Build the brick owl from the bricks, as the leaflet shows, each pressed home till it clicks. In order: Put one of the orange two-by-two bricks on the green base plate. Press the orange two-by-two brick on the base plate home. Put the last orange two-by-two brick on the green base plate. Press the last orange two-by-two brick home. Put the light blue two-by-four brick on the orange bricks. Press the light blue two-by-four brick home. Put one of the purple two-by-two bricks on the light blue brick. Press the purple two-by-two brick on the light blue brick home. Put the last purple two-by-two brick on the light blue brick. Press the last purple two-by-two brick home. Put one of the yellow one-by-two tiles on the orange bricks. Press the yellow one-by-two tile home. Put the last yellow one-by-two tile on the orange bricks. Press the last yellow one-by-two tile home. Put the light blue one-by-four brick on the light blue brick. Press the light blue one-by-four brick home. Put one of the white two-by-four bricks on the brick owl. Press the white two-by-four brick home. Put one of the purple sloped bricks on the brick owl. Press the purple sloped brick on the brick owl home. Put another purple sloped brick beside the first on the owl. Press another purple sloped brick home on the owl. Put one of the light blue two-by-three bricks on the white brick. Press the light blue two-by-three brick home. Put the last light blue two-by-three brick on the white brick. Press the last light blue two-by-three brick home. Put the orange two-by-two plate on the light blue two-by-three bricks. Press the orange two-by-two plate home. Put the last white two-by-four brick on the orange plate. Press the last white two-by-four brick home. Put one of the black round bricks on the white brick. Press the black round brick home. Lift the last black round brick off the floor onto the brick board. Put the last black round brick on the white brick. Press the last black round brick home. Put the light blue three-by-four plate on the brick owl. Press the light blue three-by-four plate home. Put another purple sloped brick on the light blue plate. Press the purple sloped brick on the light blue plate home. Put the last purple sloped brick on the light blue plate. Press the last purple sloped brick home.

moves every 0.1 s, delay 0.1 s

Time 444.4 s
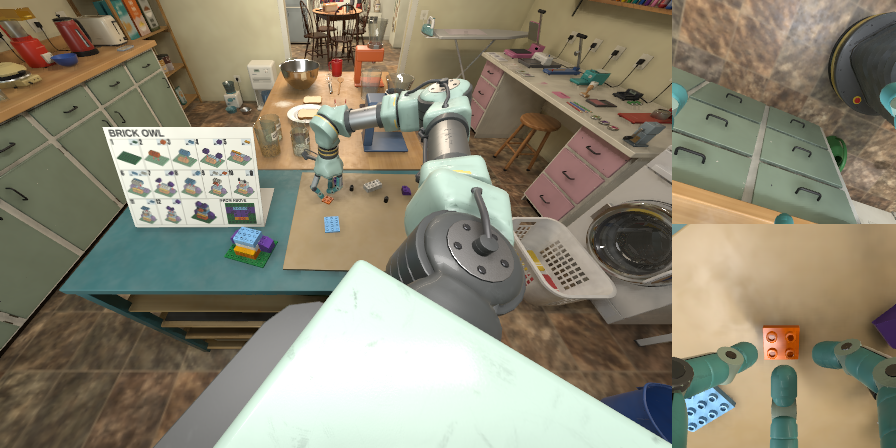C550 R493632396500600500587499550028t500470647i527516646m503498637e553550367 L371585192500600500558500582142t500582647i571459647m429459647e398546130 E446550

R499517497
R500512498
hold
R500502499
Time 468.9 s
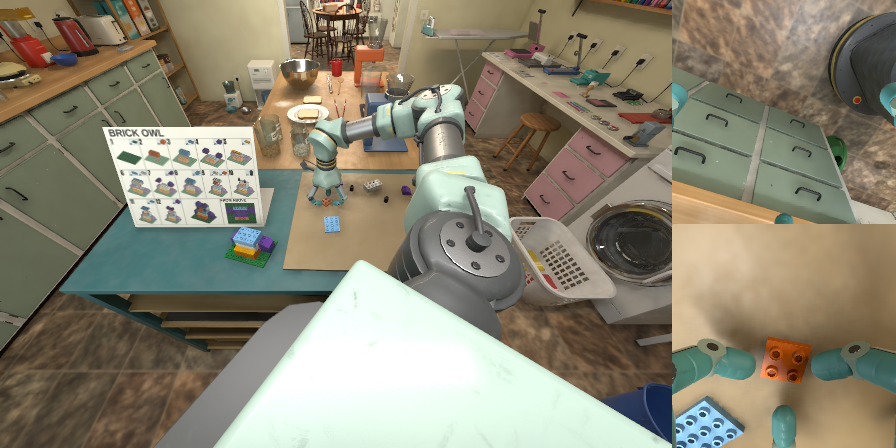C551 R496637387500600500591500541043t500470633i525515633m474515632e555551360 L370584190500600500560500580142t500582647i571459647m429459647e394544127 E446550

R503499496500517501500
R502501497500512501500
R501503498
R501502499500503500500
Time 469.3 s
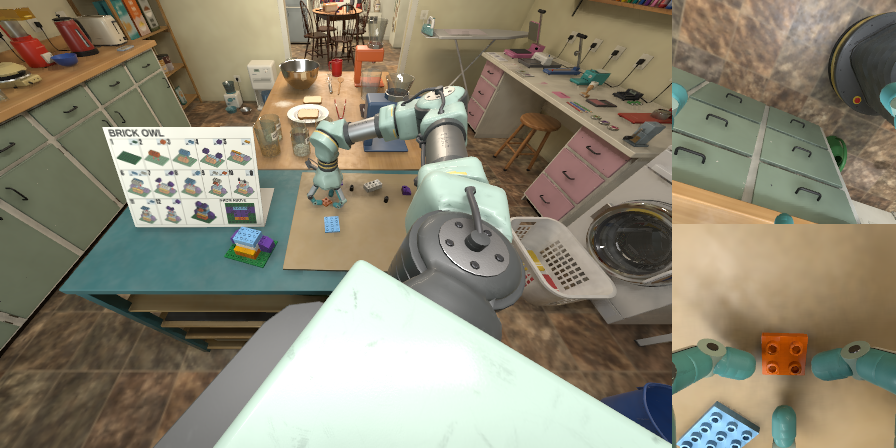C551 R496638386499600500596501527043t500470633i525515633m474515632e556551360 L370584190500600500560500580142t500582647i571459647m429459647e394544127 E446550

hold
hold
hold
R501501499
R500502499
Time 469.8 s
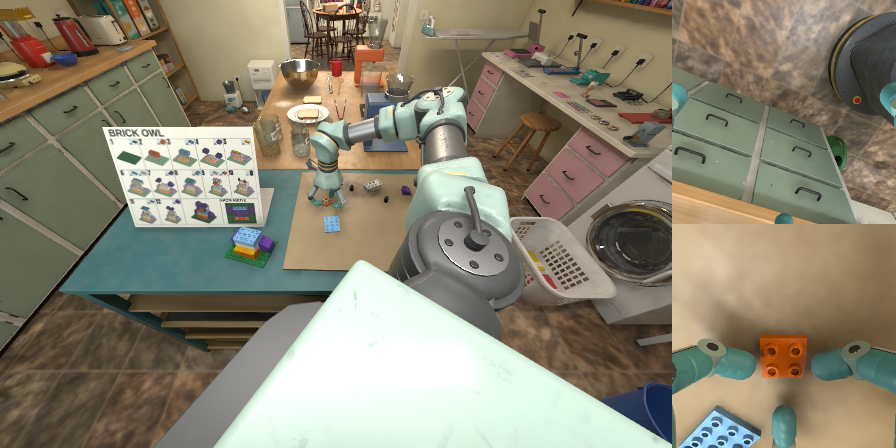C551 R496638386500600500597500526043t500470633i525515633m474515632e556552360 L370584190500600500560500580142t500582647i571459647m429459647e394544127 E446550

R500503500
R500504500
R500504500
R500503499
